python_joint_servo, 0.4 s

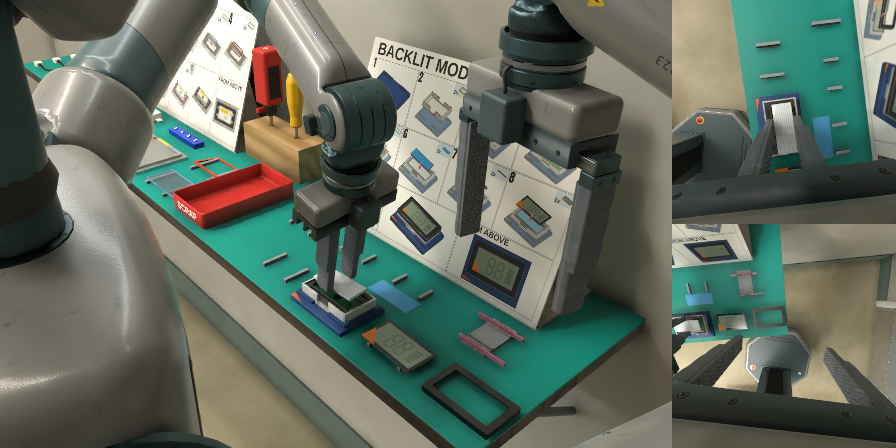R joints 99 11 -64 110 -71 113 -75, 442 14 229, 0 0 -100, 0 -100 0, 128. L joints -52 135 50 143 96 -78 11, 397 293 52, 2 25 -97, 97 23 8, 30. Torso joints 605. Camera 90 -356 550, 37 78 -50, 90 -43 -1
right.servo_j([1.727, 0.188, -1.110, 1.923, -1.237, 1.966, -1.303])
right.gripper.move(0.128)
left.servo_j([-0.907, 2.351, 0.874, 2.490, 1.673, -1.362, 0.193])
left.gripper.move(0.030)
torso.move(0.605)

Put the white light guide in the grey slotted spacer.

left.servo_j([-0.928, 2.358, 0.863, 2.495, 1.645, -1.349, 0.212])
left.gripper.move(0.021)
